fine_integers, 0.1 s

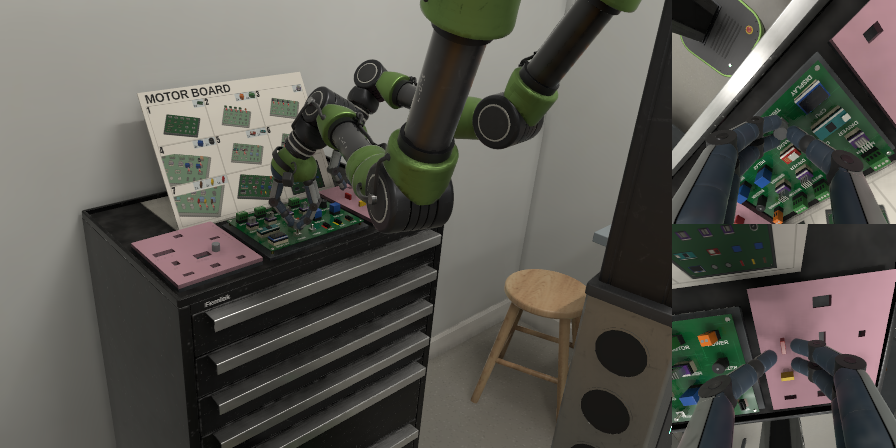R 614 -190 58, -1 -3 -100, -16 -99 3, 14, tips 0 -16 145, 12 15 147, -12 15 147. L 551 39 56, -4 -2 -100, 84 54 -4, 5, tips 0 11 145, 12 -11 146, -12 -10 146. Base. Camera -286 844 593, 61 -67 -43, -73 -68 3
61432,-19027,5832,30966,-2545,-105,1414,0,-1615,14537,1151,1548,14679,-1152,1470,14663,55095,3873,5558,-15030,-27341,562,453,0,1077,14501,1151,-1138,14627,-1152,-1035,14627,0,0,0

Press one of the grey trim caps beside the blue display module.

61422,-19041,5836,30962,-2544,-103,1429,0,-1642,14546,1151,1535,14684,-1152,1487,14704,55122,3989,5186,-15032,-27343,716,0,0,232,14172,1151,-406,14310,-1151,-333,14329,19,0,0
